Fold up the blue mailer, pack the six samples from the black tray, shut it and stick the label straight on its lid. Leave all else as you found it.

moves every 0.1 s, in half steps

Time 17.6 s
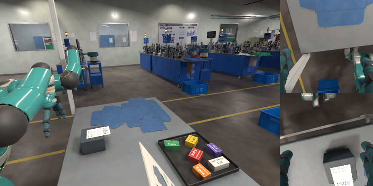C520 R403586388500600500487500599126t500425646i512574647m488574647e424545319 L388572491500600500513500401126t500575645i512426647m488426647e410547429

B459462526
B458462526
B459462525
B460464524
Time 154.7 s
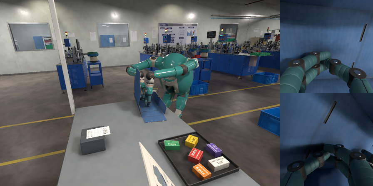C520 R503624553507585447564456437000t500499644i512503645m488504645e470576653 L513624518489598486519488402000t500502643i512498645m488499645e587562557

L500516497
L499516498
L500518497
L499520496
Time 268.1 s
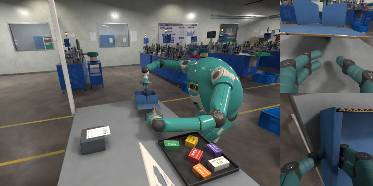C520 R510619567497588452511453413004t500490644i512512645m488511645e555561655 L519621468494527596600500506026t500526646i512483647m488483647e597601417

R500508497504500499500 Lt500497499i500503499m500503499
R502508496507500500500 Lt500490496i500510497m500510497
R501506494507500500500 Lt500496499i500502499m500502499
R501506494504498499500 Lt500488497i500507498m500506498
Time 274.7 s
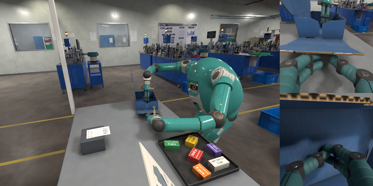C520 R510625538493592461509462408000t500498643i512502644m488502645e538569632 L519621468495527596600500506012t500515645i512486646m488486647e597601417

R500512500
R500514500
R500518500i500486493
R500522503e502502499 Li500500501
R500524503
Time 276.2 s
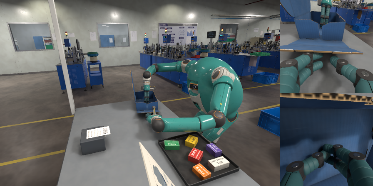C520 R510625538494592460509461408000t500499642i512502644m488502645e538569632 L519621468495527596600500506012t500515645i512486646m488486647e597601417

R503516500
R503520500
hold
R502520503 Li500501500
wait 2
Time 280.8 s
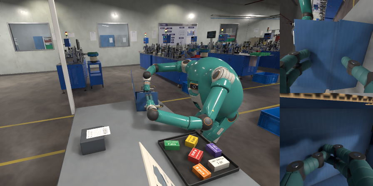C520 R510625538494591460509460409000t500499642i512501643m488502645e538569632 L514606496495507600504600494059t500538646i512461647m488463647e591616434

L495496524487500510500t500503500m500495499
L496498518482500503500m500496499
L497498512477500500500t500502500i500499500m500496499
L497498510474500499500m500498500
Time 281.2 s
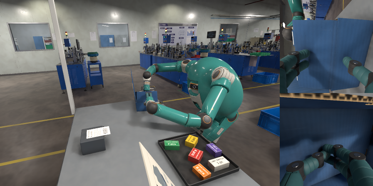C520 R510625538494591460509460409000t500499642i512501643m488502645e538569632 L513605499494521598501598479064t500541645i512461646m488459646e588613433

L498500511473500498500i500498500m500500501
L498500511473500498500t500501500
L498500511474500499500
L499498508473498500500m500502500
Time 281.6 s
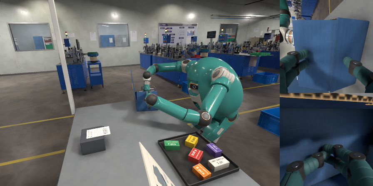C520 R510625538494591460509460409000t500499642i512501643m488502645e538569632 L513605501494539592502592461065t500541645i512460646m488458647e585607430

L498500511472498499500
L498502511473498498500
L498504511474500499500m500502500
L498504511474500499500
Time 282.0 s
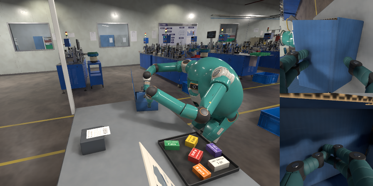C520 R510625538494591460509460409000t500499642i512501643m488502645e538569632 L513606503494554584503584446065t500541645i512459646m488459647e582600428

L498506511474498499500
L498504511480498500500
L498504507486500501500
L498504504492500499500i500500501
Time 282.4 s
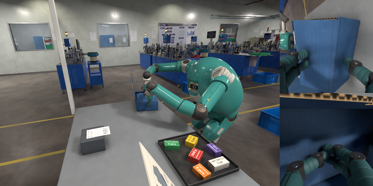C520 R510625538494591460509460409000t500499642i512501643m488502645e538569632 L513606504493566575503575434065t500541645i512459646m488460647e578596428

hold
hold
L498502501498500501500m500499500
hold
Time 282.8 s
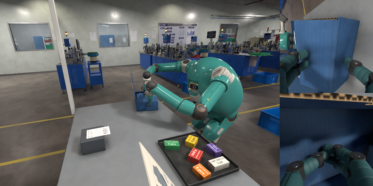C520 R510625538494591460509460409000t500499642i512501643m488502645e538569632 L513607504493567574504574433065t500541645i512459647m488460647e578595428

L498502504496500501500
L499502506490500500500t500499500m500501500
L500504507481498502500i500501500m500501500
L502506509476498501500
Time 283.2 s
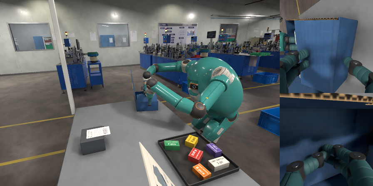C520 R510625538494591460509460409000t500499642i512501643m488502645e538569632 L513607505492574567504567426064t500541645i512460647m488460647e576593429

L501506512473498500500t500496500i500504500m500503500
L501506512473498500500t500492499i500507499m500506499
L502508509473498500500t500487498i500510499m500510499
L504510505473498500500t500491499m500508499
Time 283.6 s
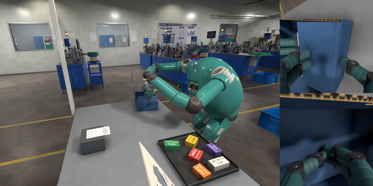C520 R510625538494591460509460409000t500499642i512501643m488502645e538569632 L514609507491586551505551414050t500533645i512464646m488467646e571588431

L504510505473500500500t500503501i500501501m500498501
L505510506474500502500t500505501i500501500m500497501
L505512506474500502500
L502514503473498500500t500499500m500501500
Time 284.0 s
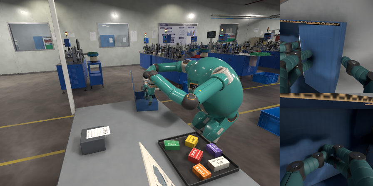C520 R510625538494591460509460409000t500499642i512501643m488502645e538569632 L515611507490594533505534406054t500537646i512465646m488466647e567583434

L502516503473498500500t500494500i500504500m500504500
L504516502474500499500t500492499i500505500m500505499
L504516502474500499500t500494499
L504518499472500499500e480478523
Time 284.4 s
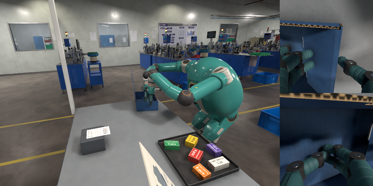C520 R510625538494591460509460409000t500499642i512501643m488502645e538569632 L516614507490598514506515401044t500530645i512467646m488470646e563580440

L508520497472500499500e482470519
L507522492474500499500e485466514
L506522488479500498500t500497500i500505500m500504500e492472509
L505520484483500498500e495482504
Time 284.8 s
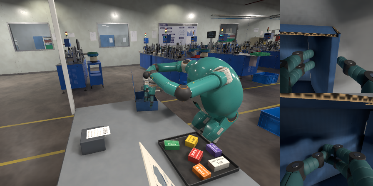C520 R510625538494591460509460409000t500499642i512501643m488502645e538569632 L518618505491600497506498400040t500528645i512469646m488471646e560573443

L504516485494500499500t500497500i500505500e502494493
L500512487503500500500t500497500i500505500m500504500
Lt500497500m500504500
Lt500496499i500505499m500505500
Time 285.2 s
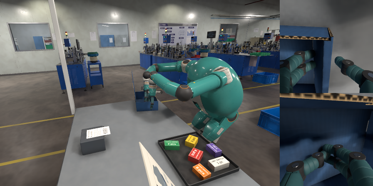C520 R510625538494591460509460409000t500499642i512501643m488502645e538569632 L518619503490599497506498400034t500524645i512472647m488473646e560573441

L499502498t500496499i500506499m500506499
Lt500495499i500507499m500507499
Lt500496499i500507499m500507499
Lt500496499i500508499m500508499
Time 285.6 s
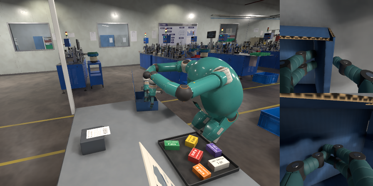C520 R510625538494591460509460409000t500499642i512501643m488502645e538569632 L518619503490599497506498400028t500520643i512474646m488475646e560573441

L499502496t500495499i500509498m500509499
Lt500495499i500509498m500509498
Lt500495499i500510498m500510498
Lt500495498i500511497m500511497
Li500512497m500511497
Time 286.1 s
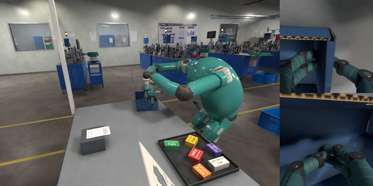C520 R510625538494591459509460409000t500499642i512502643m488502645e538569632 L518619504490599497506498400020t500514642i512476646m488477646e560573441

Lt500495498i500512497m500512497
Lt500494498i500513497m500513497
Lt500493498
Lt500492497i500514496m500513496
Lm500514496
Lt500491496i500515495m500515495
Lt500490496
Lt500489495i500516495m500516495
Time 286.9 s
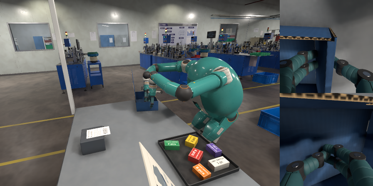C520 R510625538494591459509460409000t500499642i512502643m488502645e538569632 L518619504490599498506498400018t500513642i512477646m488478646e560573441

hold
Lt500488494i500517494m500517494
L498502494500500500500i500518494m500518494
L500502493504500499500t500487494
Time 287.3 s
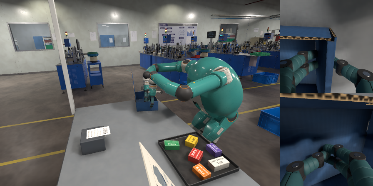C520 R510625538494591459509460409000t500499642i512502643m488502645e538569632 L518619504490599498506498400018t500513642i512478646m488479646e561573441

L500500493509500498500i500519494m500519494
L498500494512500499500t500486493i500519493m500519493
L499500496513500500500t500484492i500520493m500520493
L499498496511500502500
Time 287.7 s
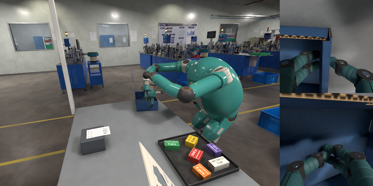C520 R510625538494591460509460409000t500499642i512502643m488502645e538569632 L518620503490599506506506400011t500511641i512482645m488483645e563575437

L498496497513500500500t500485493m500517494
L498494501513500500500t500486494i500512496
L498494501513500500500m500513495
L498494501514500502500t500485493i500512496m500514495
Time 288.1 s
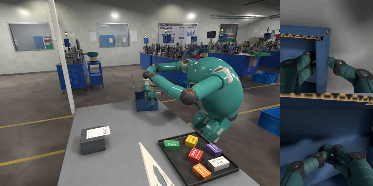C520 R510625538494591460509460409000t500499642i512502643m488502645e538569632 L518620503490599514506514401004t500508641i512487645m488487645e565576434

L498494501511500502500t500484492i500513495m500515494
L498494501508500501500
Lt500483491i500514494m500516493
hold
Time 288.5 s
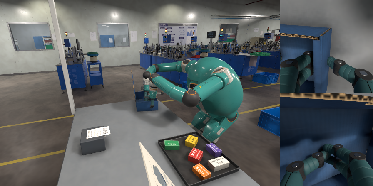C520 R510625538494591460509460409000t500499642i512502643m488502645e538569632 L518619503490598520506520402003t500508642i512488646m488487646e567578432

L497496502500500500500
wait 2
L498498501t500486493i500512495m500514494
L498500501t500490496i500509497m500511496
L497502500t500493498i500507498m500509497
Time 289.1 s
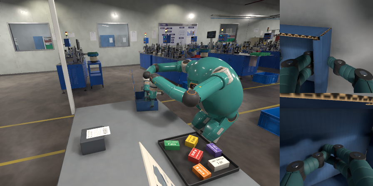C520 R510625538494591460509460409000t500499642i512502643m488502645e538569632 L518619503490598520506520402004t500509642i512488646m488488646e567578432

L498504497t500494498i500505498m500507497
Lt500495498i500504498m500506497
Lt500497499i500503498
Lm500506498
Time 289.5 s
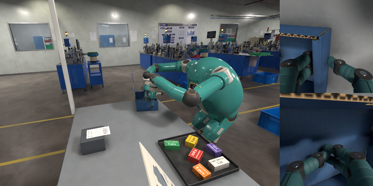C520 R510625538494591460509460409000t500499642i512502643m488502645e538569632 L518620502489597520505520402005t500508642i512486646m488486646e567578432

Lt500498500m500505498
R502518503 Li500503499
R502508503
R501494502
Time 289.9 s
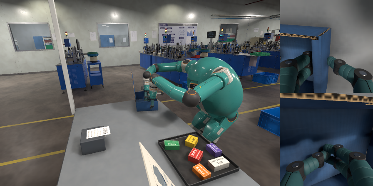C520 R510625538494592460509461408000t500499642i512502644m488502645e538569632 L518620502490597520506520402005t500509643i512486646m488486646e567578432

R502474499
R498452497498500501500
R488448491490504497500 L500502500
R480452483482506496500
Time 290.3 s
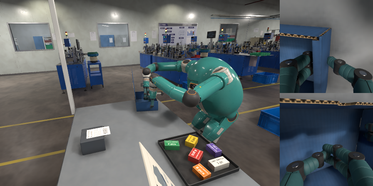C520 R509616537494590456507457410000t500499642i512501644m488502645e538566632 L518620502489597520506520402006t500509643i512486646m488486646e567578432

R475458476478506497500
R473462470478506497500
R477464462479504496500
R483466458479504496500
